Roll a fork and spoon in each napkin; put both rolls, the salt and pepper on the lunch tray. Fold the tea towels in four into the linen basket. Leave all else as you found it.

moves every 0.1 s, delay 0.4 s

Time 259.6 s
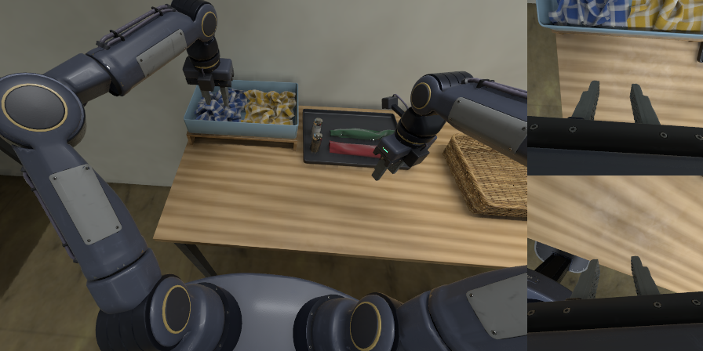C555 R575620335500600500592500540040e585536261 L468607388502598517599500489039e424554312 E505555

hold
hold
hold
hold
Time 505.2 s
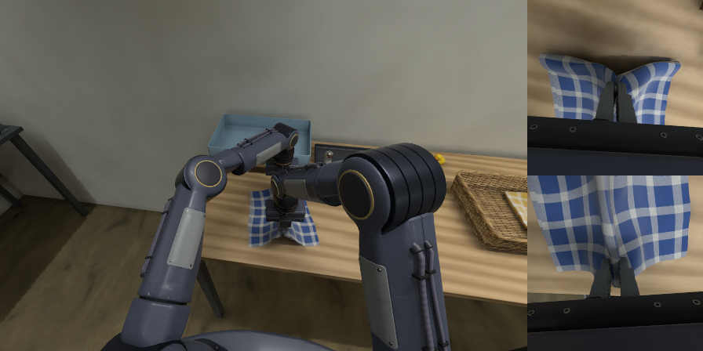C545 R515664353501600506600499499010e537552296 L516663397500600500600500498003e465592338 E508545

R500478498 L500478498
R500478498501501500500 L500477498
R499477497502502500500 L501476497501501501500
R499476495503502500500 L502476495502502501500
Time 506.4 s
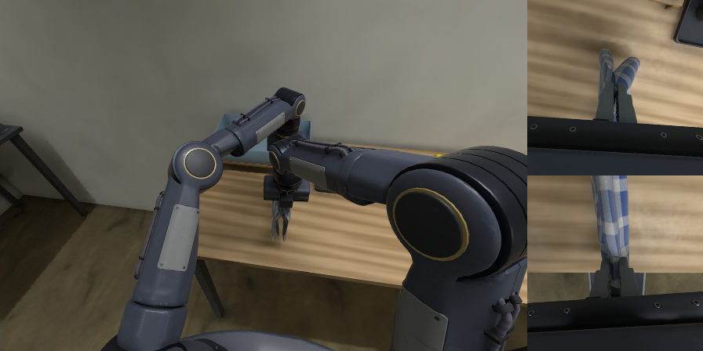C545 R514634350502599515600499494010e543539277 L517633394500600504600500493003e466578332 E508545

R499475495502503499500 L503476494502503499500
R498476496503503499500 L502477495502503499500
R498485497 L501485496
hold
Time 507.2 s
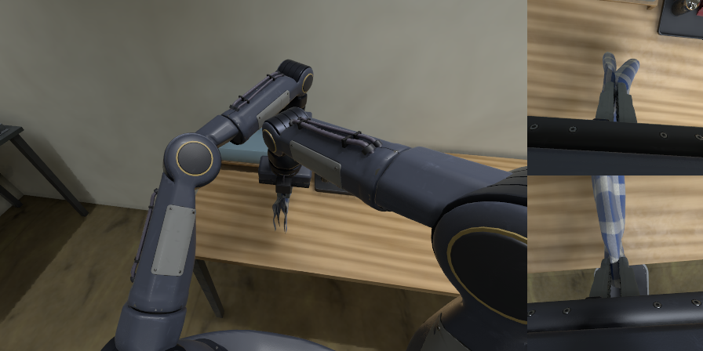C545 R513615348505597522599499486010e545535268 L519615391502600509599500485003e467571328 E508545

hold
R499499499
L500499498
hold
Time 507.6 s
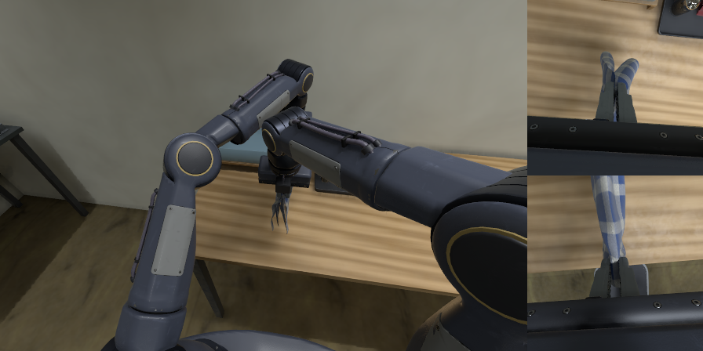C545 R513616348505597522599499486010e545535268 L519615391502600508599500486003e467571328 E508545

R500499498
hold
hold
hold
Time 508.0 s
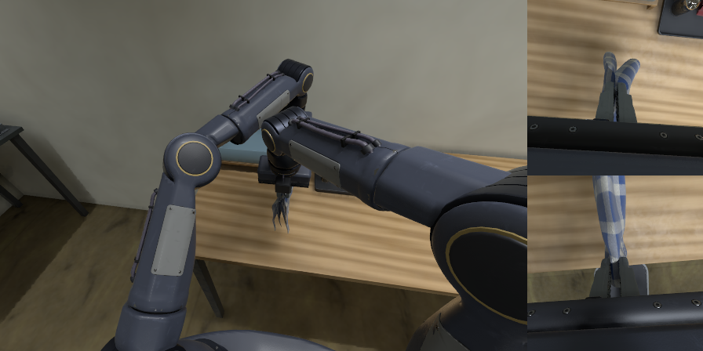C545 R512615348505597522599499486010e545535268 L519615391502600508599500486003e467571328 E508545

R500499499
hold
hold
hold
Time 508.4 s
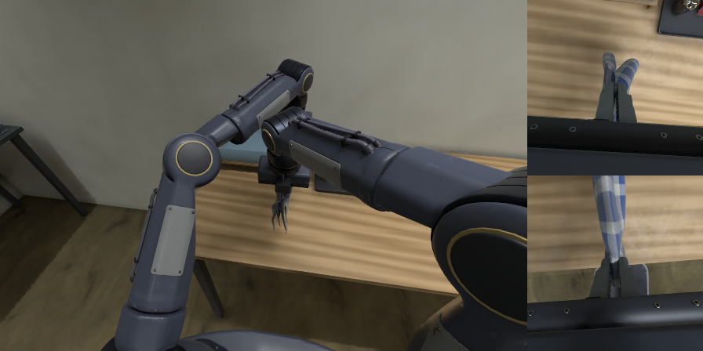C545 R512615347505597522599499486010e545535268 L519615391502600508599500486003e467571328 E508545

hold
hold
hold
hold
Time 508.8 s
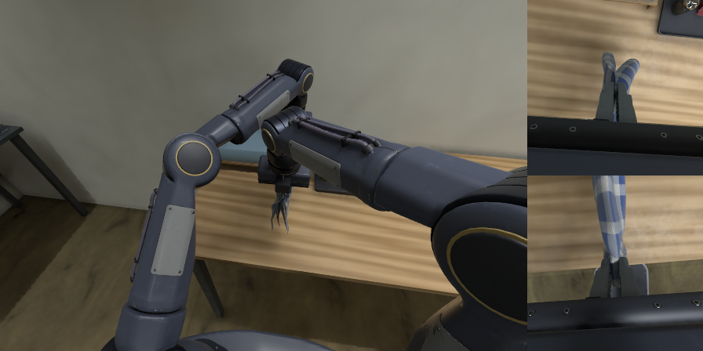C545 R512615348505597522599499486010e545535268 L519615391502600508599500486003e467571328 E508545

hold
hold
B500497500
B501493500
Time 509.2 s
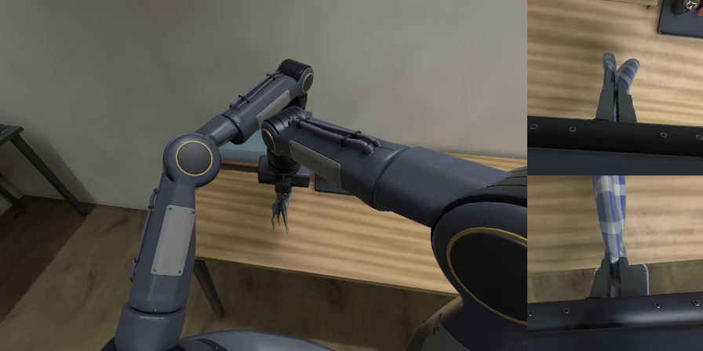C545 R512615348505597522599499486010e545535268 L519615391502600508599500486003e467571328 E508545

B501487500
B501481500
B502475500
B503469500
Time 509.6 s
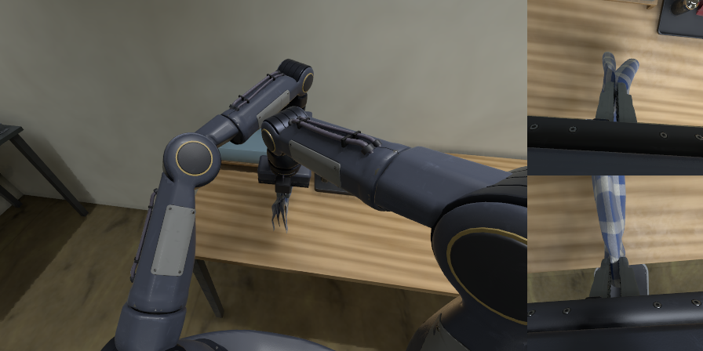C545 R513615348505597522599498486010e545535268 L519615391502600508599499486003e467571328 E508545

B503463500
B503458500
B503454500
B504449500
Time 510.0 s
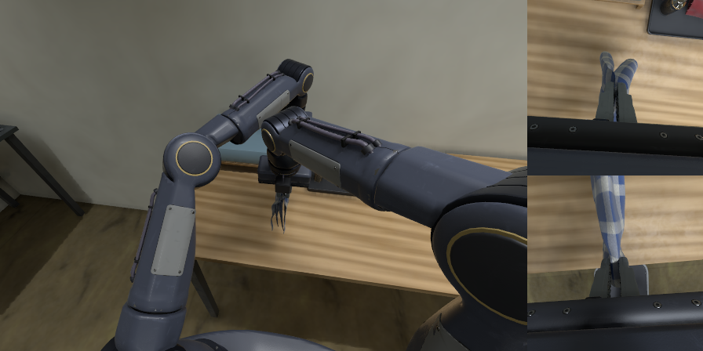C545 R512615348505597522599498486010e544535268 L519615391502600509599499485003e466571328 E508545

B504446500
B504441501
B505437501
B505434500
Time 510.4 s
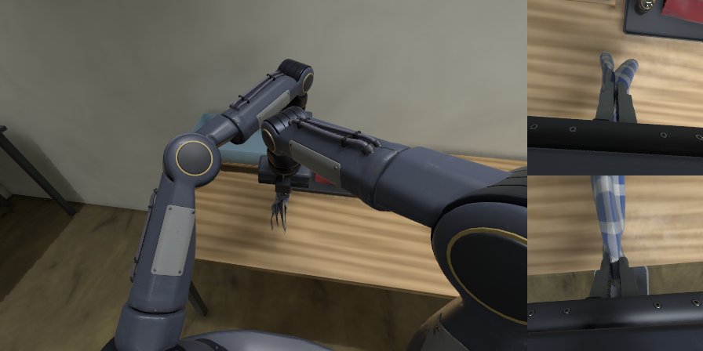C545 R512615348505597522599498486010e543535268 L519615391502600508599500486003e465571328 E508545

B505431500
B505431500
B506427500
B506426500
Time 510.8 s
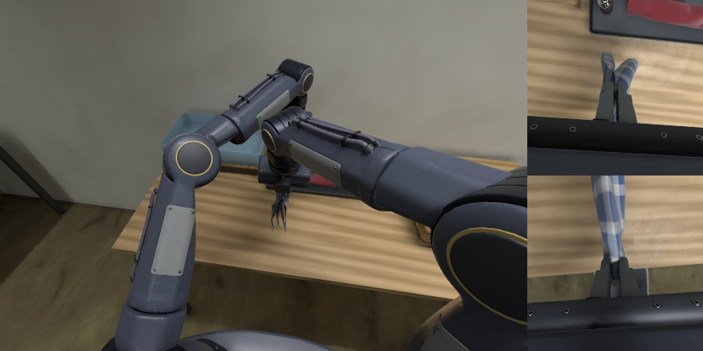C545 R513615348505597522599498486010e542535269 L519615391502600509599499485003e464571328 E508545

B505427500
B505425500
B506424500
B506427500
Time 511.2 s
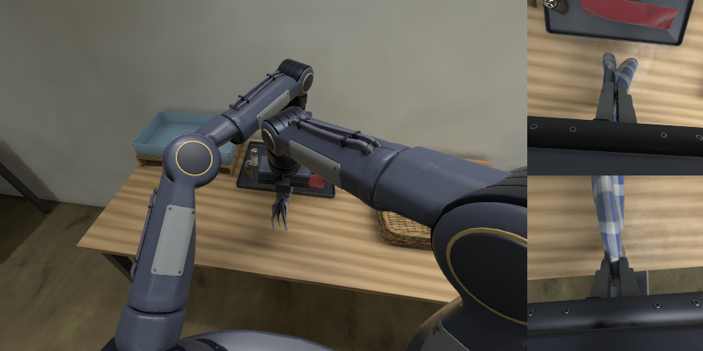C545 R512615348505597522599499486010e545535268 L519615391502600508599500485003e467571328 E508545

B505427501
B505429501
B505430500
B505433500
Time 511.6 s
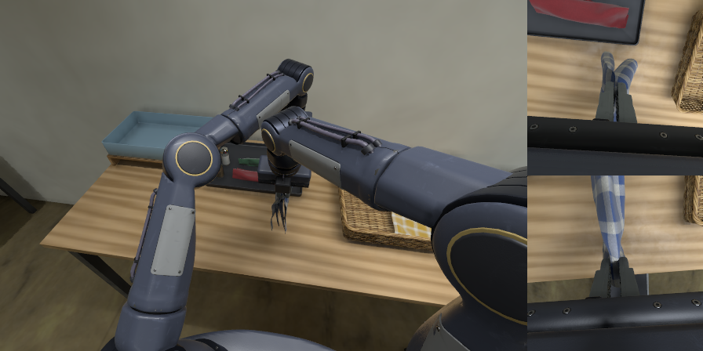C545 R512615348505597522599499486010e545535268 L519615391502600509599500486003e467571328 E508545

B505437500
B505440500
B504443500
B504446500
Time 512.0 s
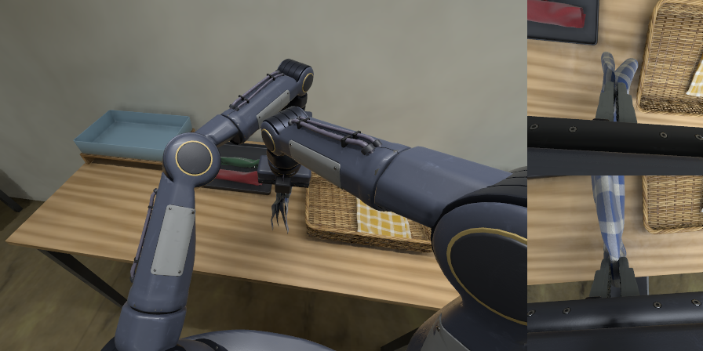C545 R512615348505597522599499486010e541535269 L519615391502600509599500486003e463571328 E508545

B504451500
B503456500
B503460500
B503464500
